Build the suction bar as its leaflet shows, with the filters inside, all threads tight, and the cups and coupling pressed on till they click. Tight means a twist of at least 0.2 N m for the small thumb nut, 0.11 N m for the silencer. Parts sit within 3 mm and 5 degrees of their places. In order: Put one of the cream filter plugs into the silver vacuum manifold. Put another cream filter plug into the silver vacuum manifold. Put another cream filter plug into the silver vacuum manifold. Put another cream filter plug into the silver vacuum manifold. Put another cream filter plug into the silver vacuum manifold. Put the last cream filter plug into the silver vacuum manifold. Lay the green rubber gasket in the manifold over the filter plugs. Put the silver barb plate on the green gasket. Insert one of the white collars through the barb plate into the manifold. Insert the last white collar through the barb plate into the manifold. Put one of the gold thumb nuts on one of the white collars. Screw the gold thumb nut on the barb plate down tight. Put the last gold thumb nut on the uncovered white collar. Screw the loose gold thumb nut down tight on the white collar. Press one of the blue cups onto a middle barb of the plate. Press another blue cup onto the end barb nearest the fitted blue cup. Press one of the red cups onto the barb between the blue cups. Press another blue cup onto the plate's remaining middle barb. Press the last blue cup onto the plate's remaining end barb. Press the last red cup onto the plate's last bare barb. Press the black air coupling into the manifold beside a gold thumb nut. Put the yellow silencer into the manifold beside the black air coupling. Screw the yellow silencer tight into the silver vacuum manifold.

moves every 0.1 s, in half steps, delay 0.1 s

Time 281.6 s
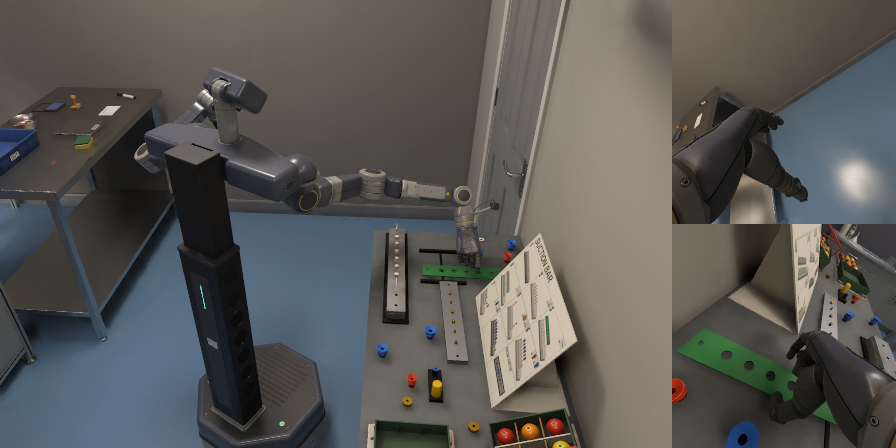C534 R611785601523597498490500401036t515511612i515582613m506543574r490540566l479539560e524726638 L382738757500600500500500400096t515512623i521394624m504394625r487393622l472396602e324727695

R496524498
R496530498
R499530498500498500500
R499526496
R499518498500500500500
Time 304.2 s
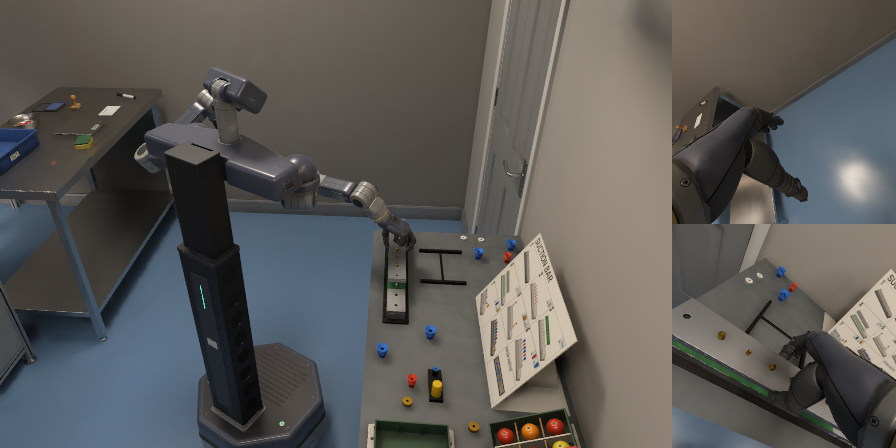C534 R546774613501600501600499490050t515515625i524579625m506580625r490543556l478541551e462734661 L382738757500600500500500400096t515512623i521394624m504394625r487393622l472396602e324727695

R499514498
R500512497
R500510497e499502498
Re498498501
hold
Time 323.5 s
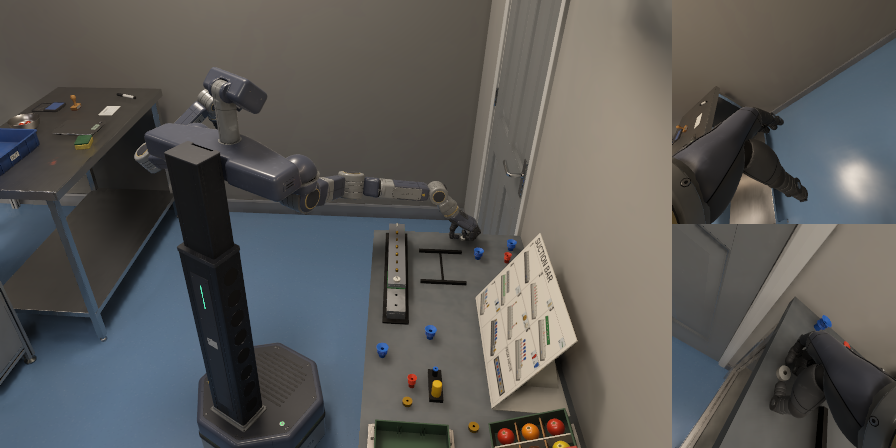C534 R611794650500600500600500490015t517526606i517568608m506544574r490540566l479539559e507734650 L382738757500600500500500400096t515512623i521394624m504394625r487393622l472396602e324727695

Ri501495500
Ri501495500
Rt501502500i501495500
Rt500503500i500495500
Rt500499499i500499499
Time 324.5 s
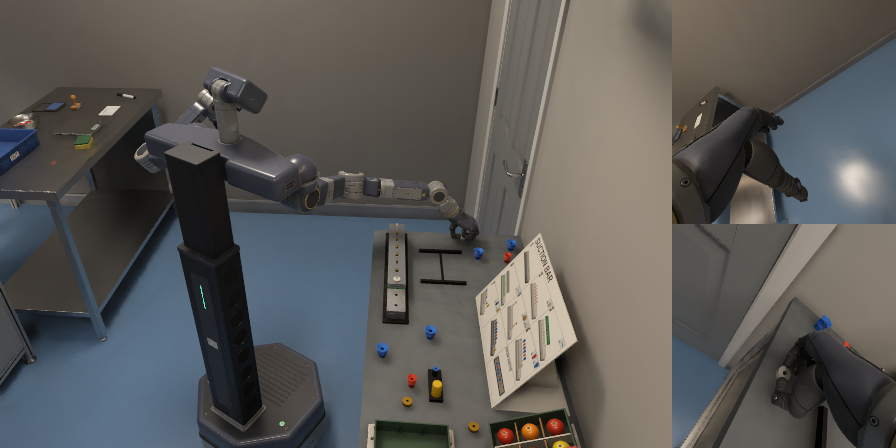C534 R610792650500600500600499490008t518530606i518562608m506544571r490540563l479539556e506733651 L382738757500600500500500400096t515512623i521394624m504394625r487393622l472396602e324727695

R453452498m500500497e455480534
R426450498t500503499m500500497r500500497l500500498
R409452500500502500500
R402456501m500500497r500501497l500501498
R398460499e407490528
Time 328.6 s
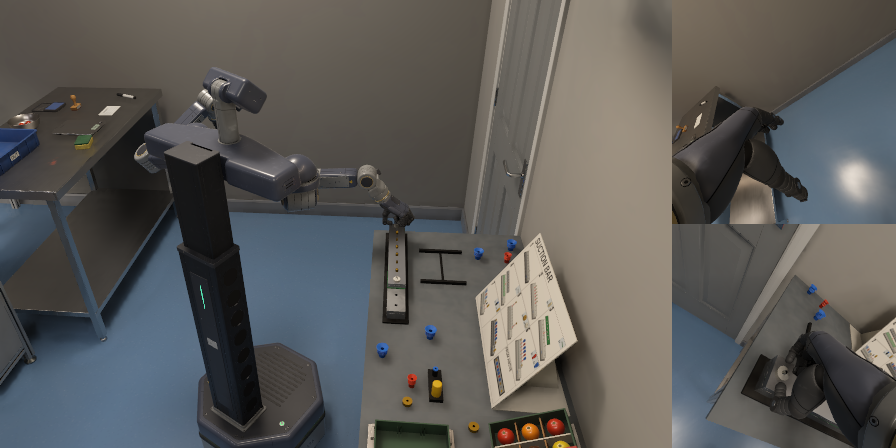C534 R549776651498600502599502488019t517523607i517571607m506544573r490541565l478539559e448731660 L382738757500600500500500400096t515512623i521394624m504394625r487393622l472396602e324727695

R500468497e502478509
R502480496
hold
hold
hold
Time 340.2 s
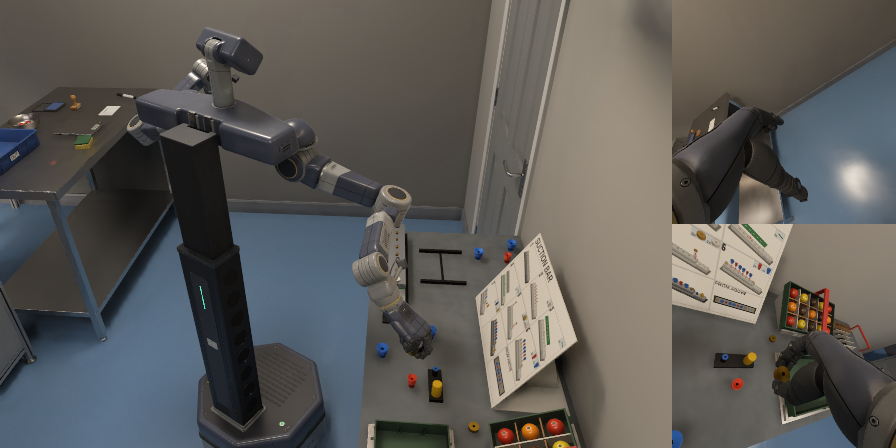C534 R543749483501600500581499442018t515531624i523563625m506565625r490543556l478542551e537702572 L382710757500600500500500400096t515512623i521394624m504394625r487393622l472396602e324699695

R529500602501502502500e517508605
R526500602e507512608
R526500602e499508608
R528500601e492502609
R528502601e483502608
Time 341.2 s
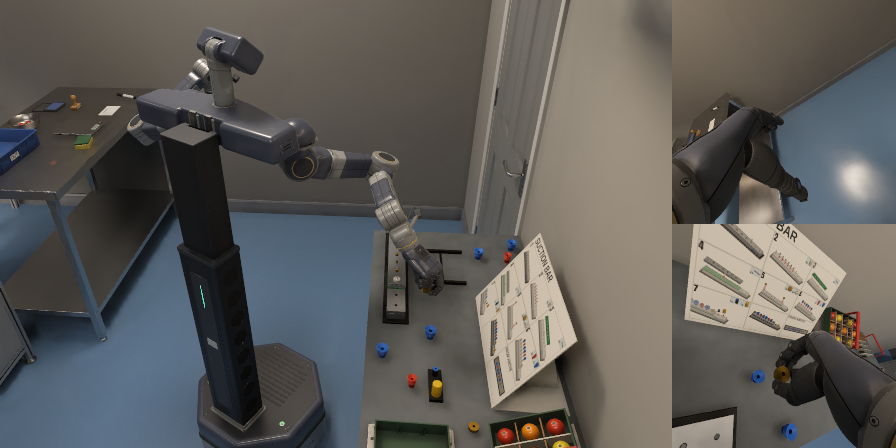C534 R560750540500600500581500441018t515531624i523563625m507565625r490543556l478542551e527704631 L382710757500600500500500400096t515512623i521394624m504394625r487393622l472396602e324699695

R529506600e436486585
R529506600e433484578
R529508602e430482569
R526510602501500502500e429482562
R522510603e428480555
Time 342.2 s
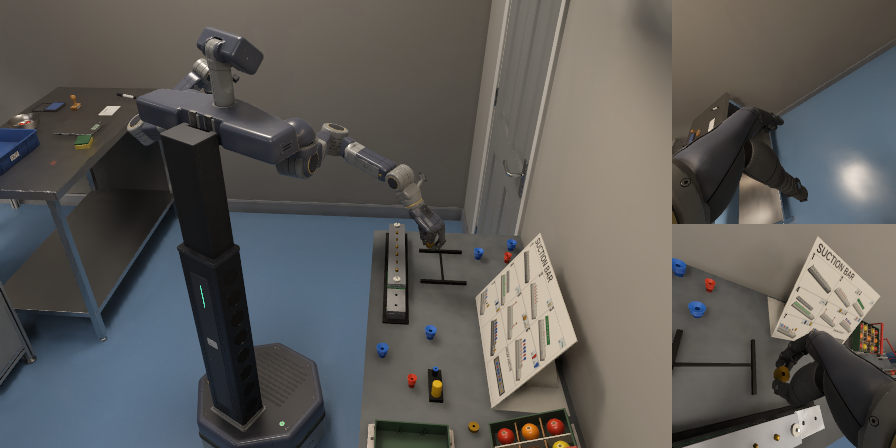C534 R568756598500600500581500441018t515531624i523563625m507565625r490543556l478542551e485695663 L382710757500600500500500400096t515512623i521394624m504394625r487393622l472396602e324699695

R467514598
R467514598
R465514597 L500498497
R465516597
R467516598e438506493
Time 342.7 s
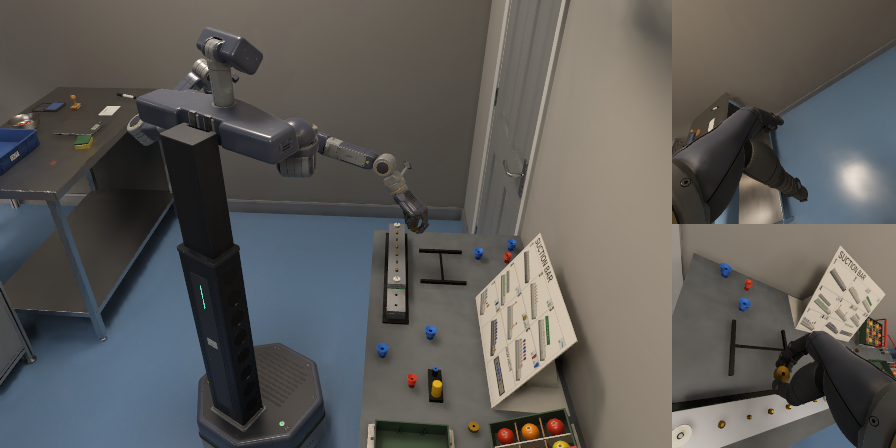C534 R558760626500600499580500440018t515531624i523563625m507565625r490543556l478542551e461696665 L382710757500600500500500400096t515512623i521394624m504394625r487393622l472396602e324699695

R467518596
R469520589
R476524566
R484526543
R493516519
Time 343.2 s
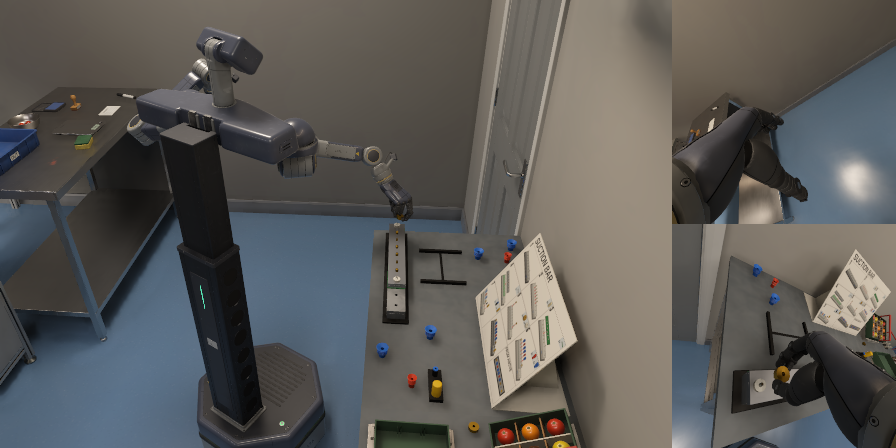C534 R550766650500600499580499440018t515531624i523563625m507565625r490543556l478542551e451701662 L382710757500600500500500400096t515512623i521394624m504394625r487393622l472396602e324699695

R498504504
hold
hold
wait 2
R503500497
hold
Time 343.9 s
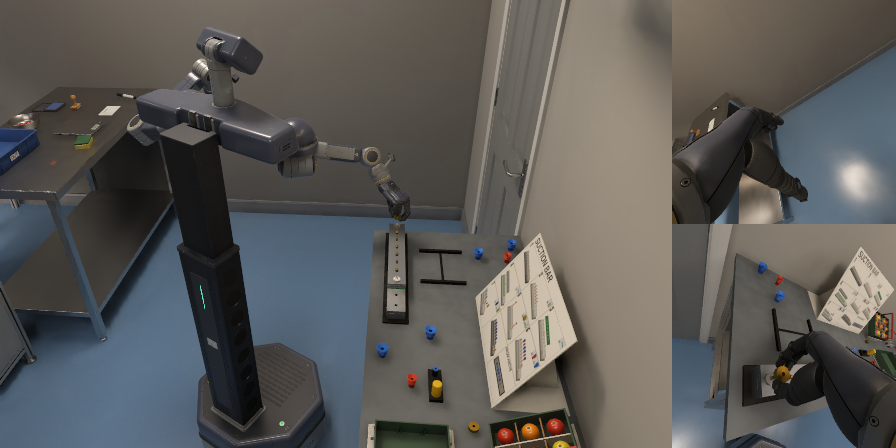C534 R550767652500600500580500440018t515531624i523563625m507565625r490543556l478542551e451701662 L382710757500600500500500400096t515512623i521394624m504394625r487393622l472396602e324699695

R502498496
hold
hold
R499506498503502500500
R499514498506502500500e501498502
R499516498504500499500e503500500
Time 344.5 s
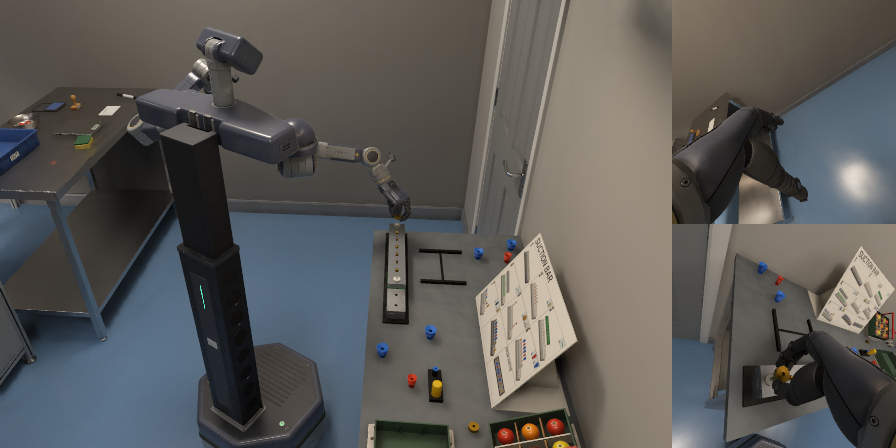C534 R550768652500600501580501440018t515531624i523563625m507565625r490543556l478542551e451701662 L382710757500600500500500400096t515512623i521394624m504394625r487393622l472396602e324699695

R500514497
R500514497
R500512497
R500506497
hold
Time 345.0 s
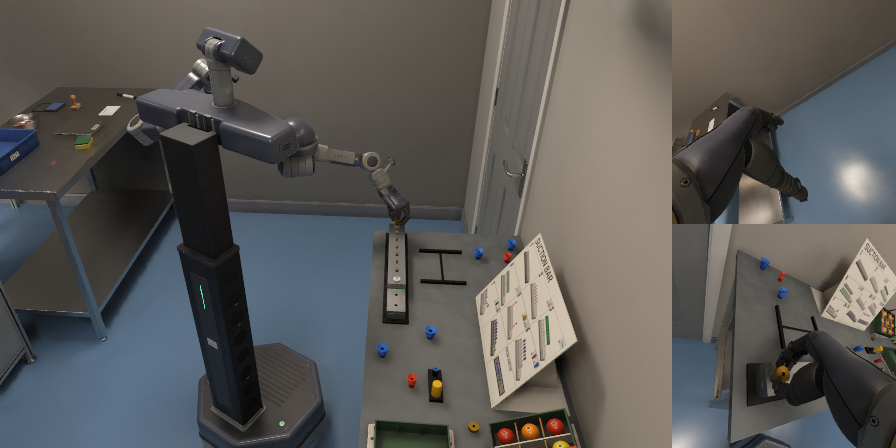C534 R550772652500600502580501440018t515531624i523563625m507565625r490543556l478542551e451702661 L382710757500600500500500400096t515512623i521394624m504394625r487393622l472396602e324699695

hold
R502500499501542502500
R502500499501584502500
R503500497498600501500e583496512
R503500497498602501500
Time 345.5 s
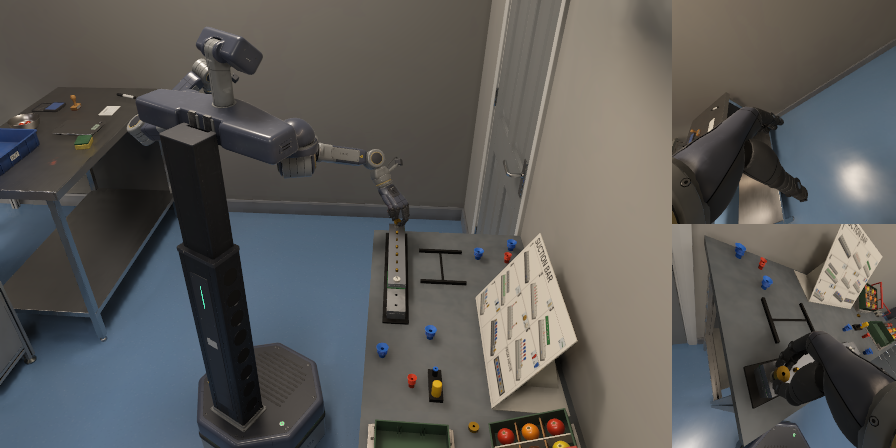C534 R550772652501600502550502413018t515532624i523563625m507565625r490543556l478542551e462703663 L382710757500600500500500400096t515512623i521394624m504394625r487393622l472396602e324699695

R503500497500602500500e606480505
R502500496502600499500
R502500496503600500500t503511497m499492498e610476489
R502500496501600502500
R502500496501602502500e601476472
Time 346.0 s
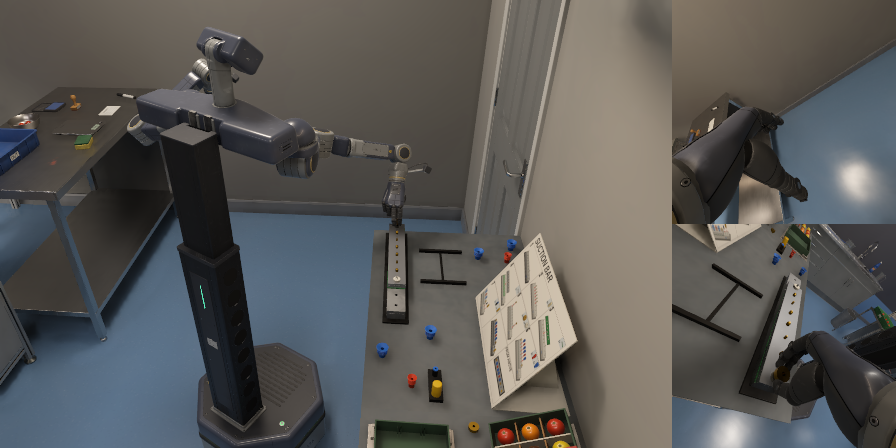C534 R550772651503600500457501410018t515532624i523563625m506565625r490543556l478542551e490698661 L382710757500600500500500400096t515512623i521394624m504394625r487393622l472396602e324699695

R502500496503594500500
R502500499503558500500
R502500499
hold
hold
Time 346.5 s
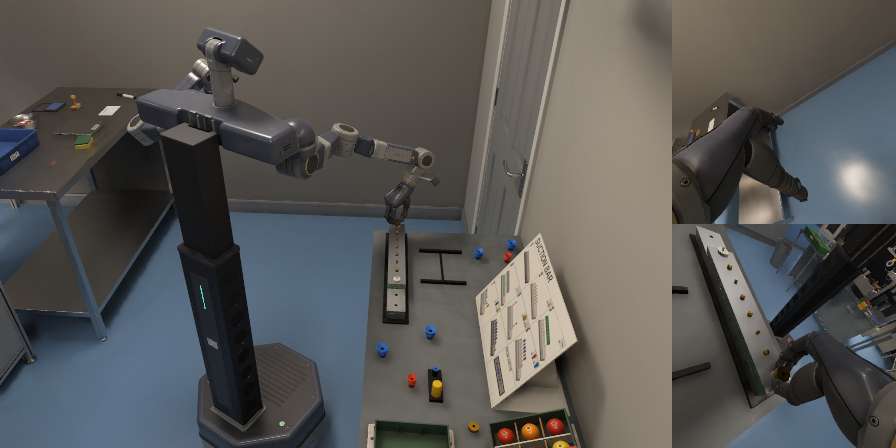C534 R550772651502600499416500445017t516532624i523563625m506565625r490543556l478542551e501695657 L382710757500600500500500400096t515512623i521394624m504394625r487393622l472396602e324699695

Rt501508498i500496499m500495498
Rt500503499i500499499m500498499
Rt500499500i500501500m500501500
R502500499500492500500t500498500i500502500m500502500
R500500497500452500500t500497500i500503500m500503500e468508512
R499502498502410499500t500495500i500504500m500504500
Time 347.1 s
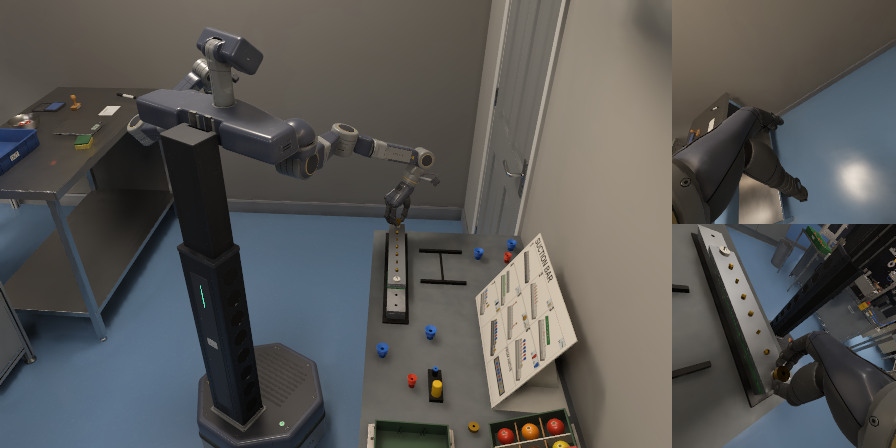C534 R551772651502600499421501439022t516530624i524565625m506567625r490543556l478542551e498696659 L382710757500600500500500400096t515512623i521394624m504394625r487393622l472396602e324699695

R497500500500390500500t500494500i500504500m500504500r500500503l500500503e400522529
R496498498500386500500i500503500r500499504l500499503
R496498498500386500500m500501500r500498507l501498506e380524512
R497500497499384498500t500498500i500501500m500499500r500499504l500499504
R499500496499384498500r500501503l500500503e386520491
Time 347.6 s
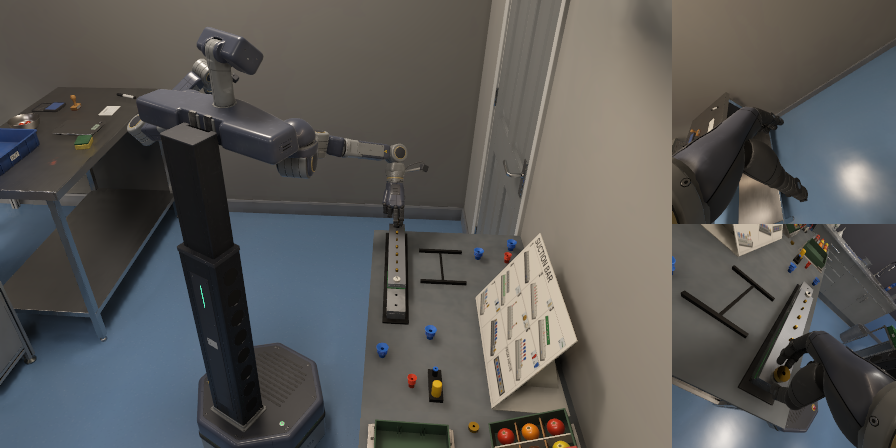C534 R550772652501600502512502401032t516524624i524570625m506572625r490541562l479540556e467702663 L382710757500600500500500400096t515512623i521394624m504394625r487393622l472396602e324699695

R499498496499388498500r500500502l500500502
R499498496499402498500e430498490
R502500496499418498500
R500502497500426500500r500500502l500500501
R499500496499430498500r500500502e484486500
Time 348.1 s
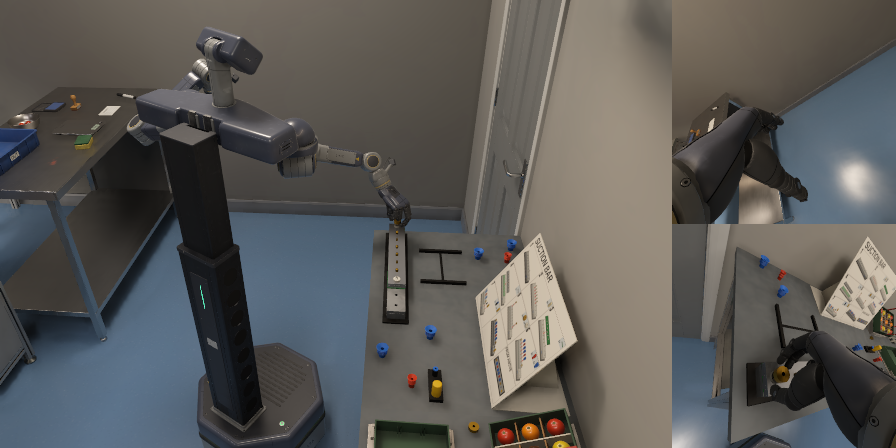C534 R550772652499600501587502451033t515523624i524570625m506570625r490541564l478540558e450701661 L382710757500600500500500400096t515512623i521394624m504394625r487393622l472396602e324699695

R499498493499434498500r500499501e482528486
R499500493499436498500l501499501e485572468
R500500494500430500500
R500500497502420499500
R502500499502412499500
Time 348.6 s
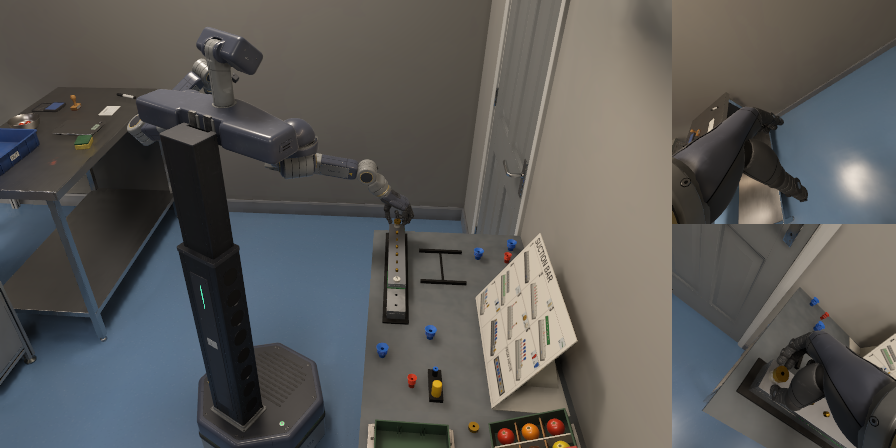C534 R549772651499600500599501514033t515523624i524570625m506570625r490540566l479539560e449717654 L382710757501600500500500400096t515512623i521394624m504394625r487393622l472396602e324699695

R502500499501402502500
R502500499501394502500e588576452
R500502497503424500500
R499502496503470500500
R497500497501494502500
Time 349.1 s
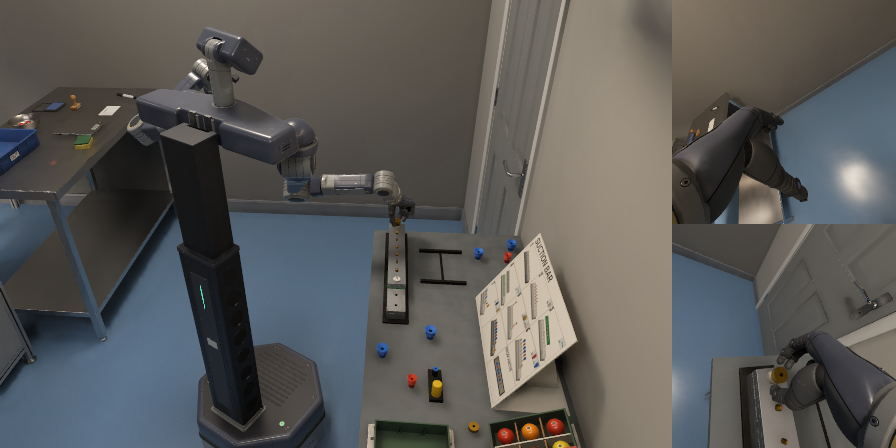C534 R550772651501600500561500579033t515523624i524570625m506570625r490540566l479539560e463733644 L382710757500600500500500400096t515512623i521394624m504394625r487393622l472396602e324699695

hold
Rt500501500i500499500m500498500
Rt500510500i500491500m500489500
Rt500511500i500490500m500488500
Rt500510500i500490500m500495500
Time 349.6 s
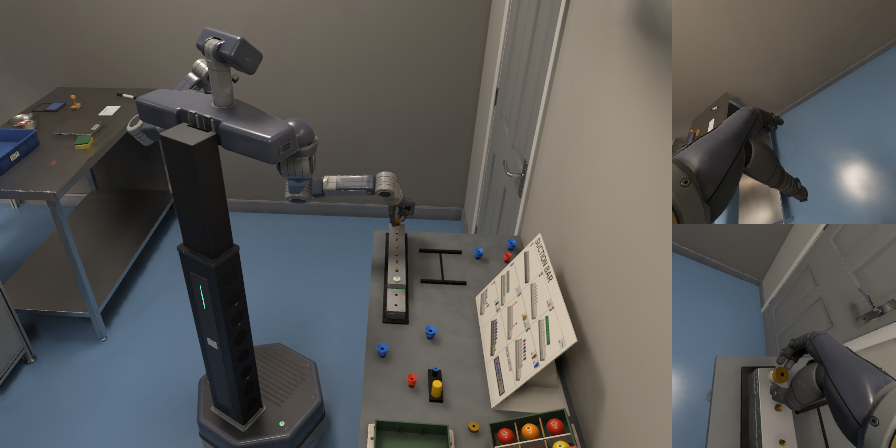C534 R550772651500600500560500580023t515527624i524565625m506564626r490540566l479539560e464733644 L382710757501600500500500400096t515512623i521394624m504394625r487393622l472396602e324699695

Rt499500500i499500500m500499499
R500500497500502500500t500506498i499499499m500497498r500500499l500500499
R500500497500504500500t501511496i499496498m500494497r500500497l500500497
R500500497500540500500t502514496i499493498m500493497l501500497
R500500497500584500500r500500497e427450535
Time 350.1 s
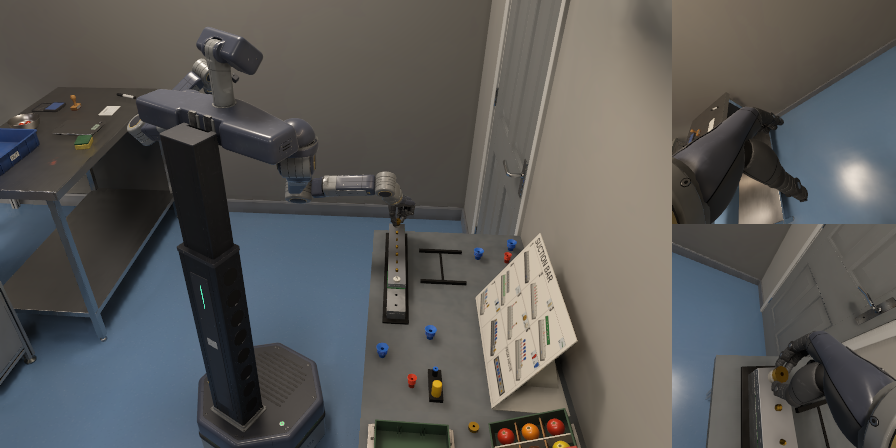C534 R550772651500600500565500576018t515530624i524563625m506562625r490540564l479539558e460732644 L382710757500600500500500400096t515512623i521394624m504394625r487393622l472396602e324699695

R499500498500598500500t501514496m500493498r500500497l501501497
R499500498498594501500
R499500496498588501500r500500497l500500498
R500500497499578498500t502513496i499493498r500500497l500500498
R499500498497570500500
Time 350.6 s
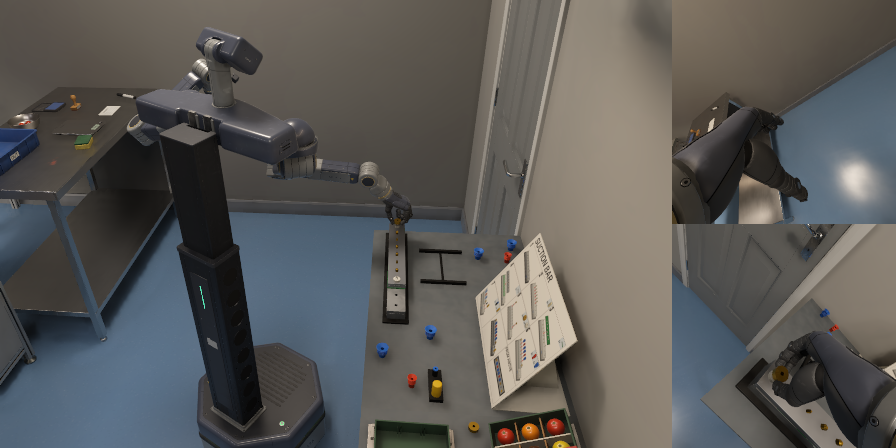C534 R550772651499600500600501501018t515530624i524563625m506562625r491540560l479539554e448709657 L382710757500600500500500400096t515512623i521394624m504394625r487393622l472396602e324699695

R499500498498568501500
R499500498500572500500t502513497r499501498l500501498
R500500497500576500500
R500500497498580501500
R500500497498594501500t503513496r500502499l500501499
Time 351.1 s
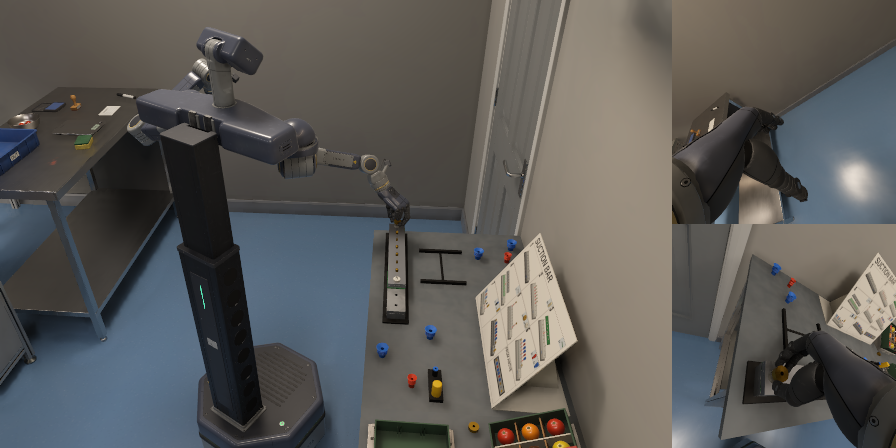C534 R549772651499600501578501438018t515530624i524563625m506562626r490540557l479541552e453705660 L382710757500600500500500400096t515512623i521394624m504394625r487393622l472396602e324699695

R500502497498608501500
R500502497498614501500e610480513
R500500497500614500500
R500500497500614500500e626468495
R500500497501616502500
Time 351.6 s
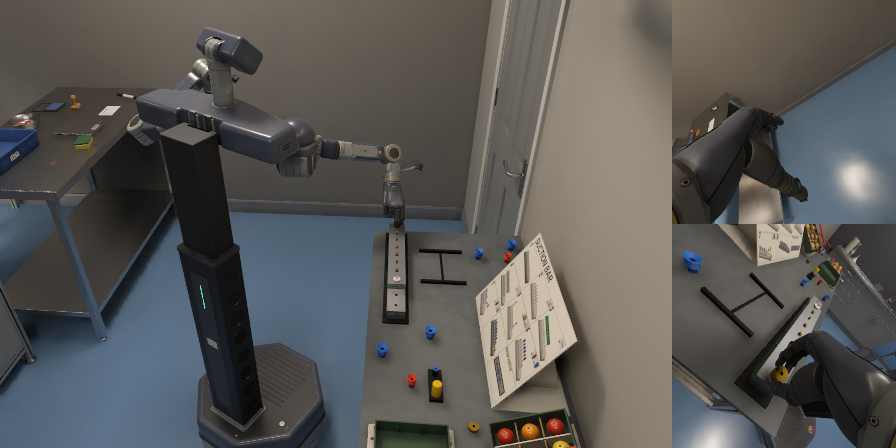C534 R549772651500600499487499401018t516530624i524563625m506561625r490542556l478541551e482701662 L382710757500600500500500400096t515512623i521394624m504394625r487393622l472396602e324699695

R502500496501616502500
R502500496501610502500e597474468
R500500497503572500500
hold
hold
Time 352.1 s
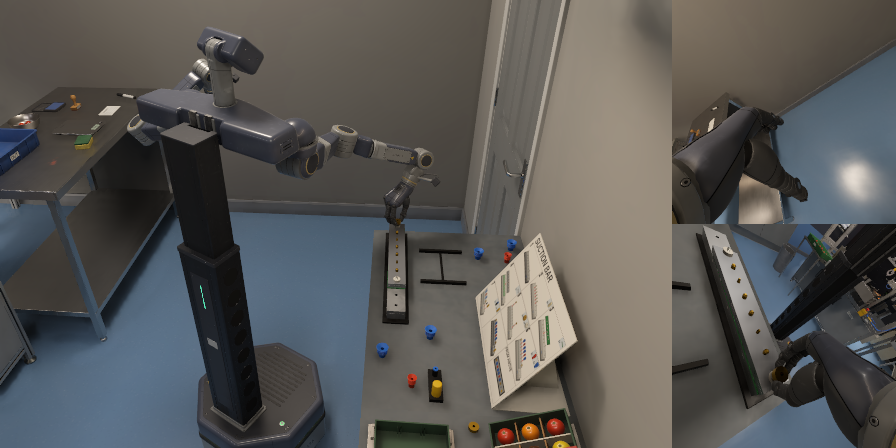C534 R549772651499600500417499445018t515529624i524563625m506561625r490542556l478541551e501696657 L382710757500600500500500400096t515512623i521394624m504394625r487393622l472396602e324699695

hold
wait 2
R499500496
hold
hold
Rt501508498i499497499m500497499
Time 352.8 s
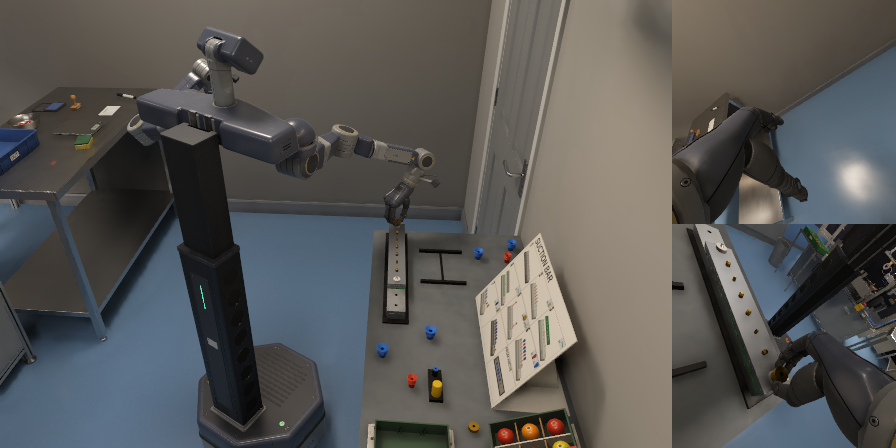C534 R549772651499600500416500445019t515528624i524563625m506561626r490542556l478541551e501696657 L382710757500600500500500400096t515512623i521394624m504394625r487393622l472396602e324699695

Rt500501500i500499500m500499500
Rt500499500i500501500m500501500
R499500496500492500500t500498500i500503500m500503500
R499502496500452500500t500497500i500504500m500504500
R500502497500410500500t500495500i500506500m500509500r500499502l500499501e432520523
R499498498500390500500t500495500i500505500r500499504l500499503
R499498498502386499500t500498500l500499503e388526521
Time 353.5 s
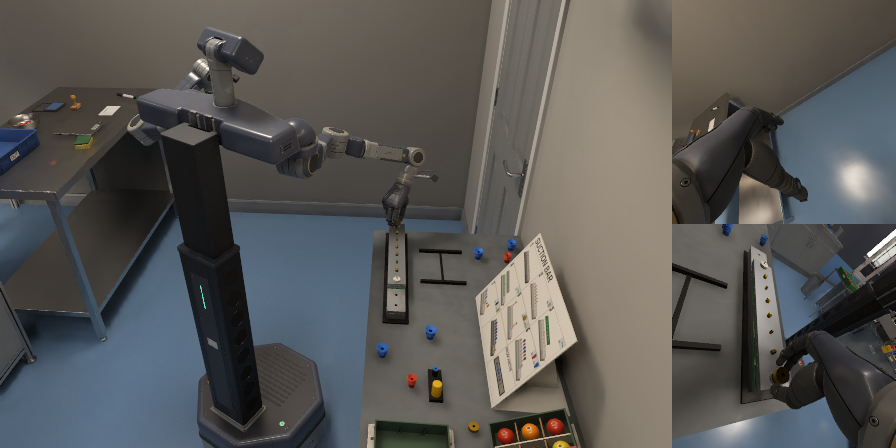C534 R549772651499600500459500409032t515523624i524569625m506569625r490541558l478541552e487700661 L382710757500600500500500400096t515512623i521394624m504394625r487393622l472396602e324699695

R499498498502384499500i500502500r500499506l501499506
R500498497499384498500t500501500l500500504e380528499
R502500499500386497500r500499504l500500503
R502500499502388499500l500500502e400518484
R500498497500400500500r500500502
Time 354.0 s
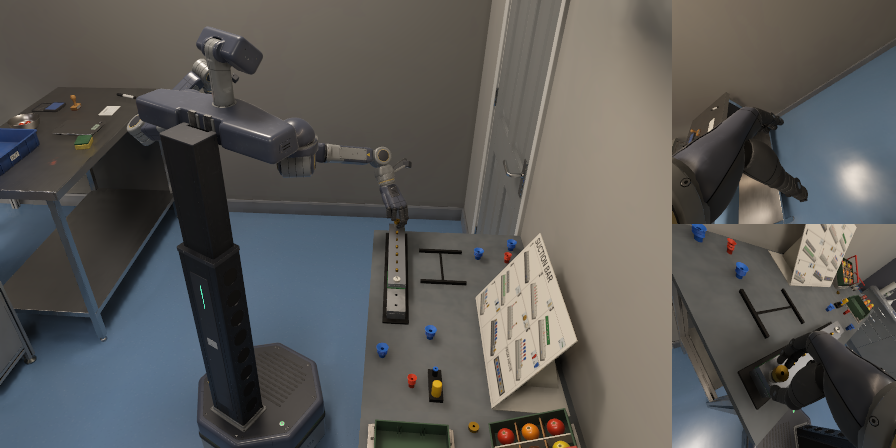C534 R549772651499600501562501421034t515523624i524571625m506571626r490540564l478540558e456707661 L382710757500600500500500400096t515512623i521394624m504394625r487393622l472396602e324699695

R500498497502414499500e447496491
R500500497502420499500
R499500496500422497500l501499501e472530477
R500500494500424497500e480570459
R502498496500422500500e497580454
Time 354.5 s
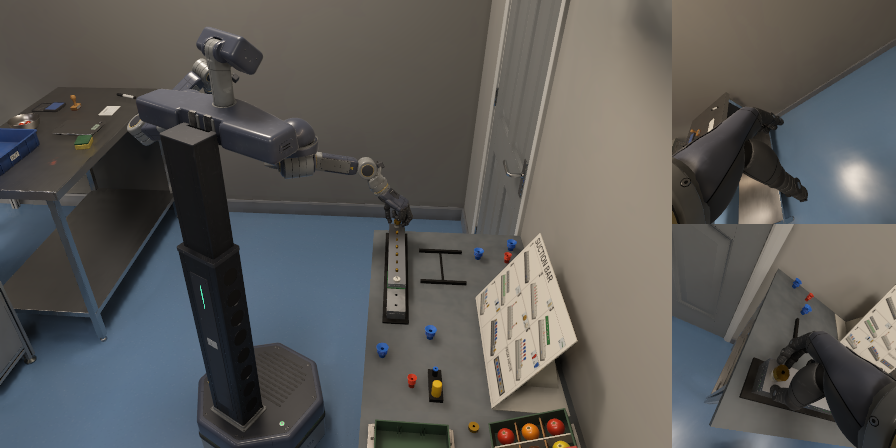C534 R549772651499600500599501487033t515523624i524571625m506571626r490540566l479539560e446713655 L382710757500600500500500400096t515512623i521394624m504394625r487393622l472396602e324699695

R500498497500416500500
R502500499503410500500
R502500499503402500500
R499500498501392502500e585572449
R497502497501416502500
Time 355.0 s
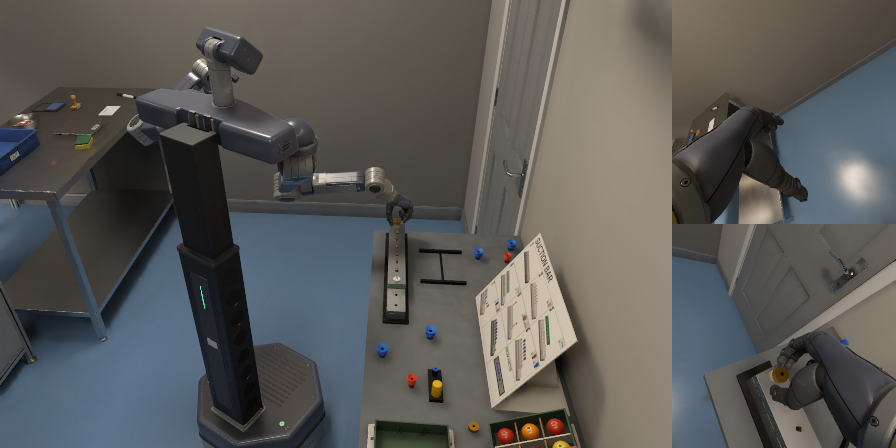C534 R550772651500600499573501568033t515523624i524571625m506571626r490540566l479539560e459735641 L382710757501600500500500400096t515512623i521394624m504394625r487393622l472396602e324699695

R499502496503460500500
hold
hold
R497500497
hold
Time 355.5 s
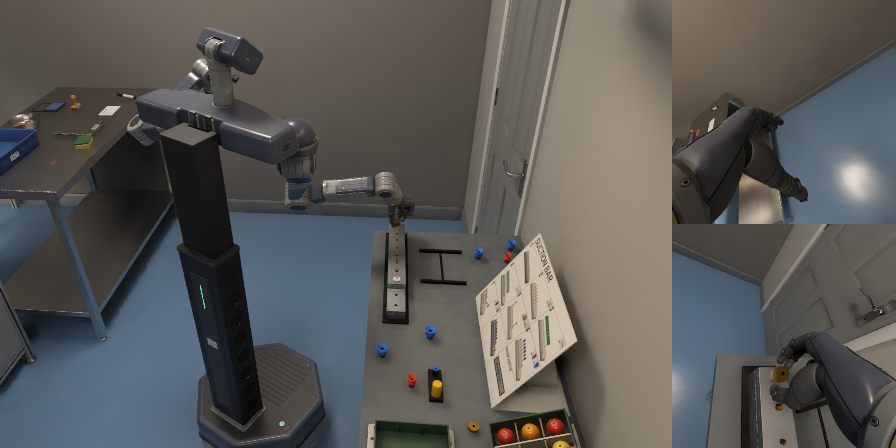C534 R549772651500600500560500580033t515523624i524571625m506571626r490540566l479539560e463737639 L382710757501600500500500400096t515512623i521394624m504394625r487393622l472396602e324699695

Rt500505500i500496500m500494500
Rt500512500i500489500m500488500
Rt500512500i500489500m500489500
R500500497500502503500t500502499i499500500m500499499
Rt501505498i499501499m500498497r500501498l500501498
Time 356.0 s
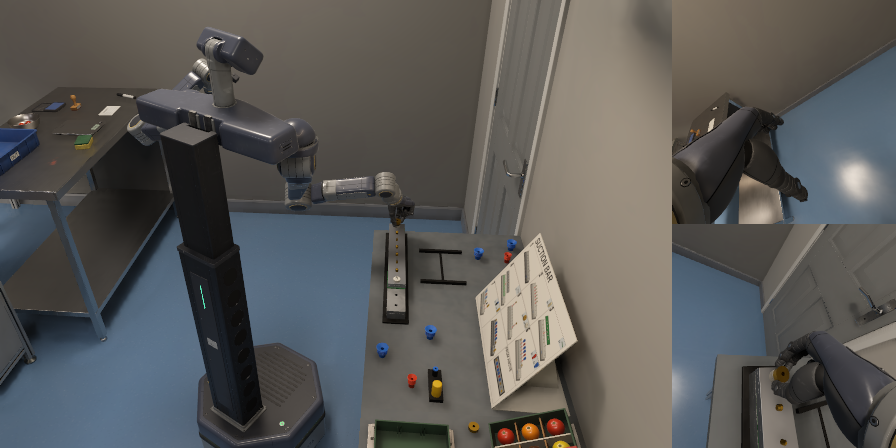C534 R549772651499600500560500580020t515530625i524563626m507565627r490540566l479539560e463737639 L382710757500600500500500400096t515512623i521394624m504394625r487393622l472396602e324699695

Rt501510496i499498498m499495496r500500497l500500497
R500500497500512500500t501511496
R500498500500552500500t501511497i499494499m500491498r500500497l501500497e451476519
R500498500499590498500m500492498r500500497
R500498500499598498500l501501498e426426552
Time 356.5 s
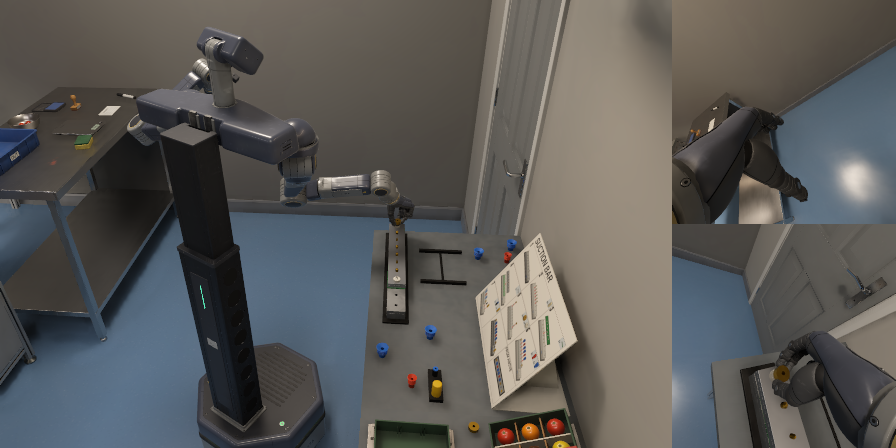C534 R549772651499600500585501552018t515531624i523563625m506564625r491540561l479539556e454732643 L382710757500600500500500400096t515512623i521394624m504394625r487393622l472396602e324699695

R499500498500594500500t501512497r500500497l500500498
R500500500498588501500l500500498
R500500500498580501500
R500500500497576500500r499501498l500501498e504448531
R501500502497578500500
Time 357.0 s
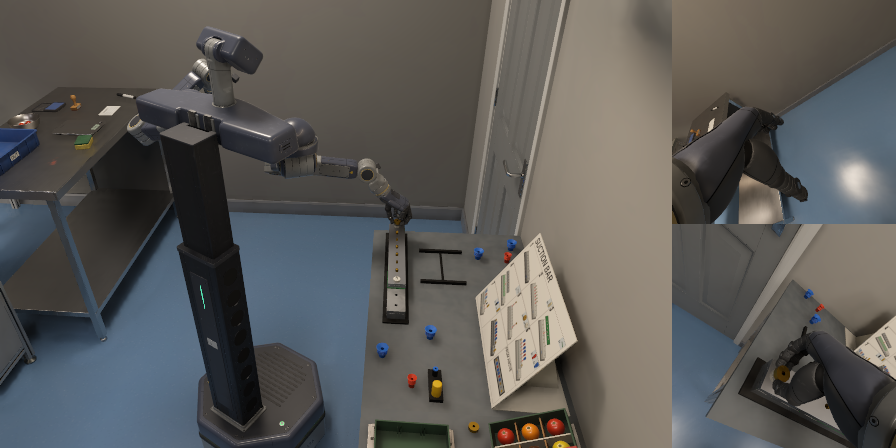C534 R549772651499600500597501475018t515532624i523564625m506564625r490540558l479540553e447711656 L382710757500600500500500400096t515512623i521394624m504394625r487393622l472396602e324699695

R503500500498582501500
R503500500500586500500r500501499l500501499
R502500499498596501500
R503500497498608501500e595478523
R503500497498614501500i499494498r500501499
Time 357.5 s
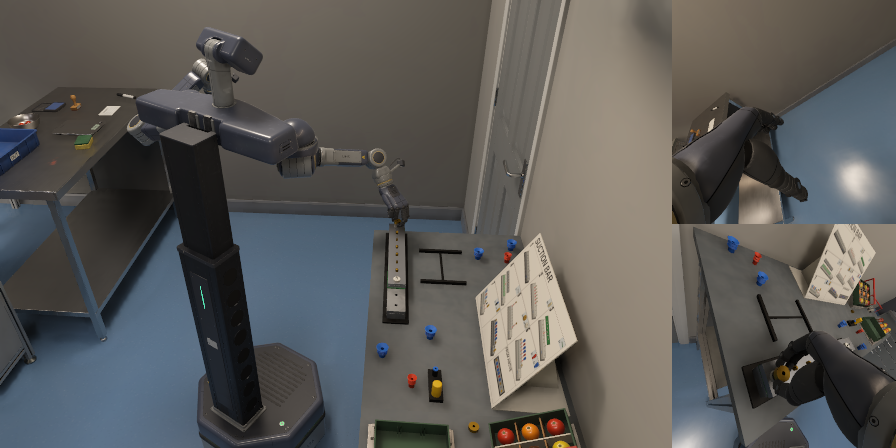C534 R550772652499600500543501410018t515532624i523564625m506564625r490541557l478541551e462708661 L382710757501600500500500400096t515512623i521394624m504394625r487393622l472396602e324699695

R503500497498616501500e624468508
R505500496498616501500
R505500496501616502500e630464484
R503500495501614502500
R502500496501612502500
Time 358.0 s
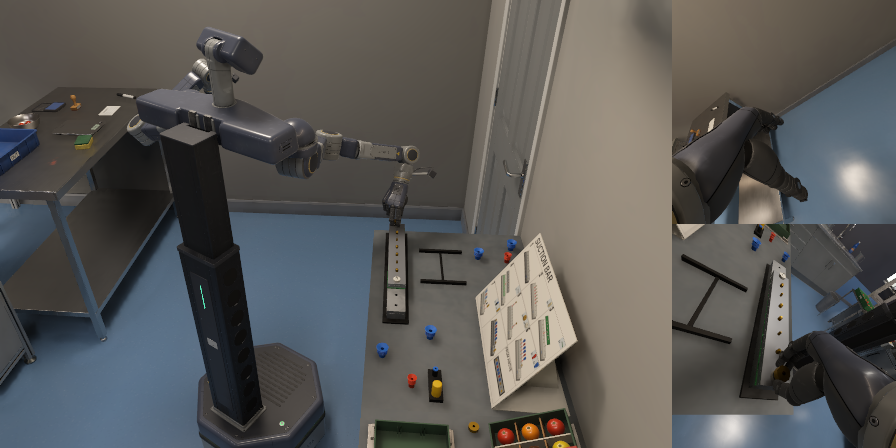C534 R550773651499600500440500420018t514532624i523564625m506565625r490542556l478541551e494699659 L382710757501600500500500400096t515512623i521394624m504394625r487393622l472396602e324699695

R502498496501576502500e567482476
R502498496501530502500
hold
hold
hold
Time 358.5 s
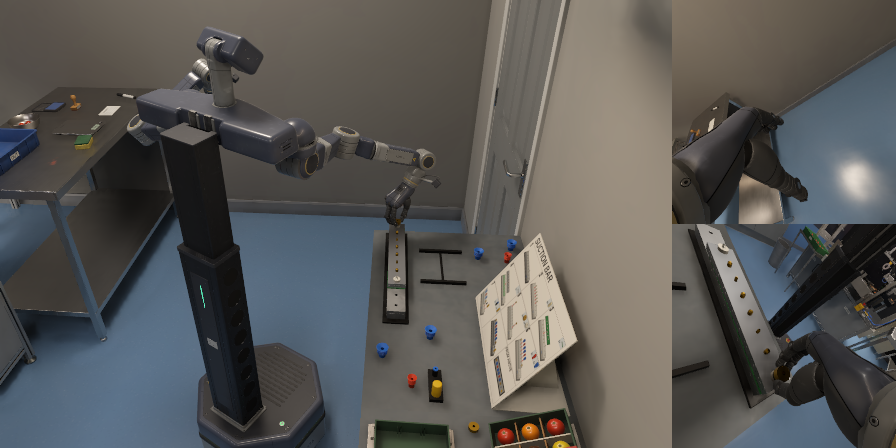C534 R550772651499600500416499445018t514532624i524564625m506565626r490542556l478541551e502697656 L382710757500600500500500400096t515512623i521394624m504394625r487393622l472396602e324699695

hold
Rt502507498i499497499m500495498
Rt500501500i500499500m500499500
Rt500499500i500501500m500501500
R500500497500492500500t500497500i500502500m500502500
R500500497500452500500t500496500i500504500m500503500
R499500498502410499500t500494500i500506500m500505500r500499501l500499501e427518527
R497500500502390499500t501495500i500504500m500504499r500497503l501498503
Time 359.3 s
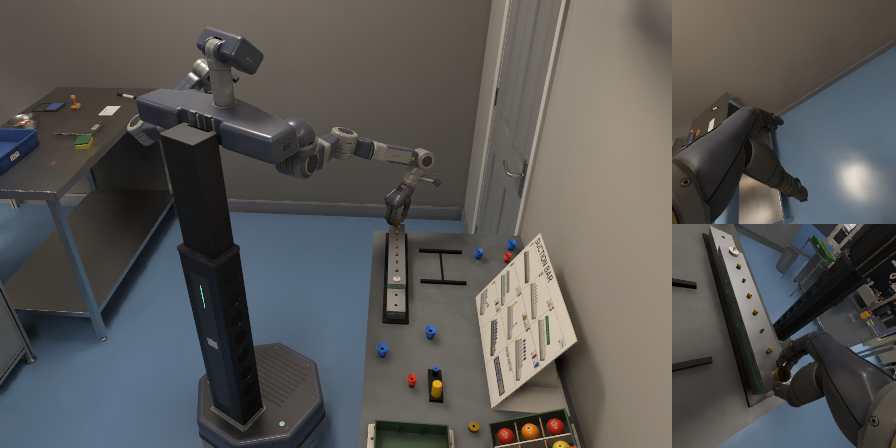C534 R551773651499600501433500426025t514528624i524567625m506568626r490542556l478541551e494699659 L382710757500600500500500400096t515512623i521394624m504394625r487393622l472396602e324699695

R496498501500386500500m500502499r500499506l500498505e388530521
R497498500500384500500t501498500r500499505l500499503
R497500497502384499500l500500502e375534498
R499500496502386499500r500500502l501500502
R499500496499388498500m501500500r500500502e398524481
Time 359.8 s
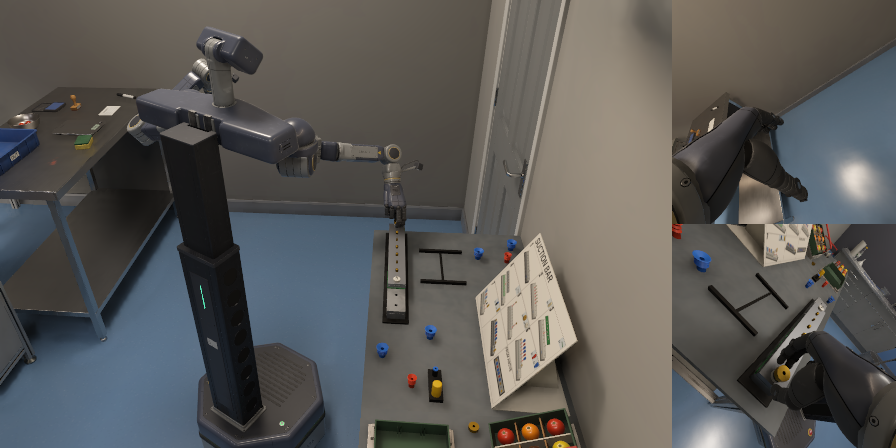C534 R550772652498600501534502406033t515523624i524570625m506571625r490540562l478539556e462708661 L382710757500600500500500400096t515512623i521394624m504394625r487393622l472396602e324699695

R499500496500400497500r500500502l500500502
R499500496502412499500r500500502l500500502
R499500496502418499500r500500502
R500500494502422499500l500500502e473526478
R499500493499424498500
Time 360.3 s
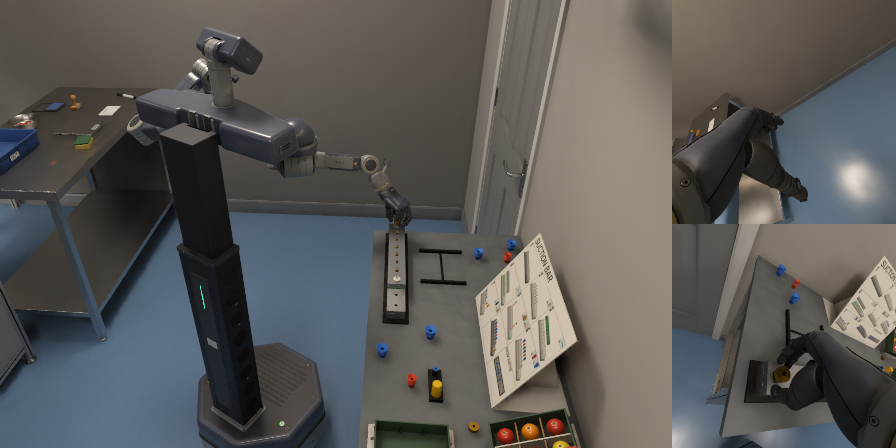C534 R549772652498600501594502467033t515523624i524570625m507571625r490540565l479539559e447712656 L382710757500600500500500400096t515512623i521394624m504394625r487393622l472396602e324699695

R500500494500422500500
R502500496502416499500e520576456
R503498497502408499500
R500498497503400500500
R500500497504392502500e587566450
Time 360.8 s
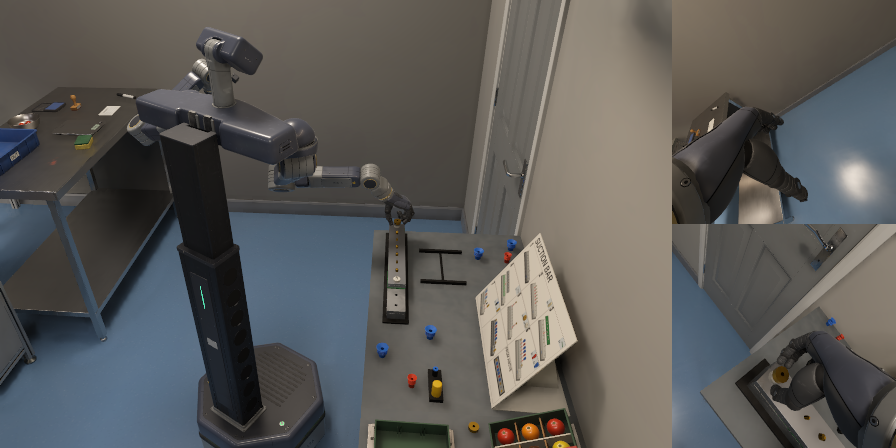C534 R550772651500600499589501545033t515523624i524570625m507571625r490540566l478539560e455732643 L382710757501600500500500400096t515512623i521394624m504394625r487393622l472396602e324699695

R499502496501420502500
R497502497501466502500
hold
hold
hold
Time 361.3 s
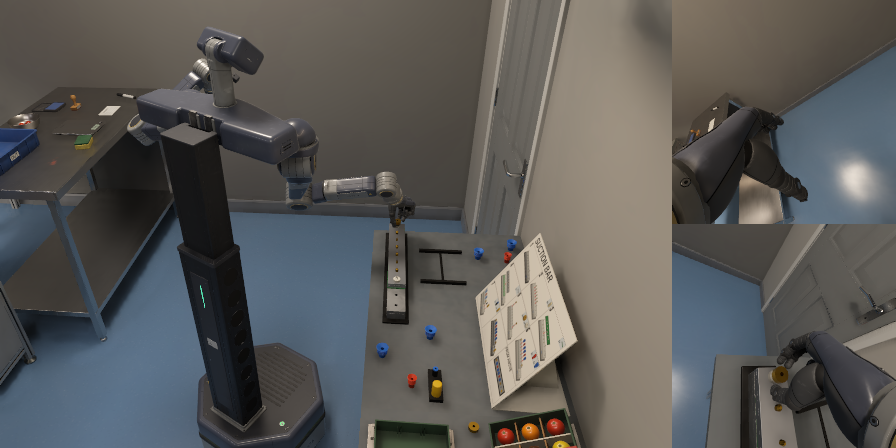C534 R550772651500600500560500580033t515523624i524570625m507571625r490540566l478539560e464737639 L382710757500600500500500400096t515512623i521394624m504394625r487393622l472396602e324699695

hold
Rt500505500i500495500m500495500
Rt500511500i500489500m500489500
Rt500511500i500489500m500488500
Rt500501500i500500499m499500500l501500499
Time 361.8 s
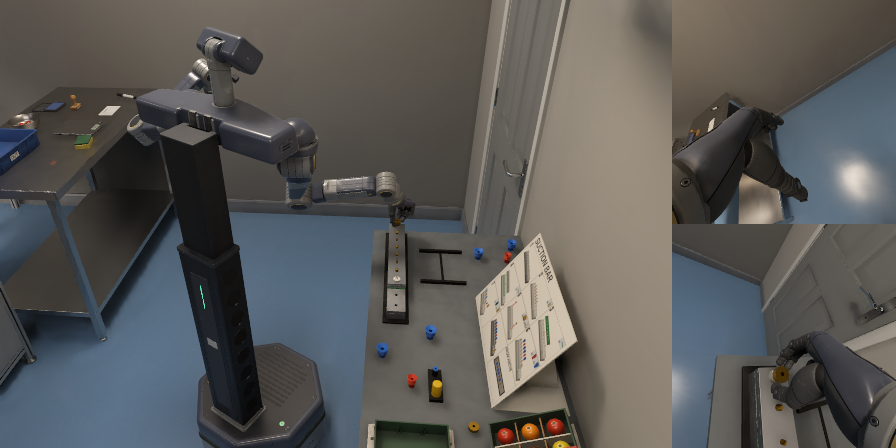C534 R550772651499600500560500580021t515528624i524563626m507564625r490540566l478539560e464736639 L382710757500600500500500400096t515512623i521394624m504394625r487393622l472396602e324699695

Rt501506498i499500499m499501499r500501498l501500498
R500500497500510500500t502511496i499498498m499498497r500500497l501500497
R502500499500548500500t502512496i499496499m500496498e458480519
R503500500500588500500t501509497r500500497l500500497
R502498499500600500500t501511497r500500497e426430552
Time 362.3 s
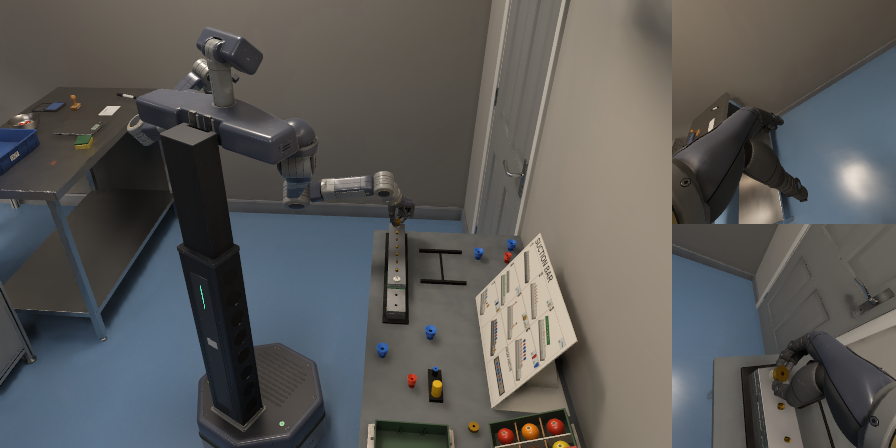C534 R550772651499600500578501562019t515530624i523563625m506564624r490540563l479539557e455732643 L382710757500600500500500400096t515512623i521394624m504394625r487393622l472396602e324699695

R502498499500598500500r500500497l500500498
R502500499498590501500t502513497i499495499m500495499r500500497l501501498
R502500499497582500500t502512497l501501498
R502500499499578498500m500494498r500501497l500501498
R502500499500578500500t503512497i500494499l500500498
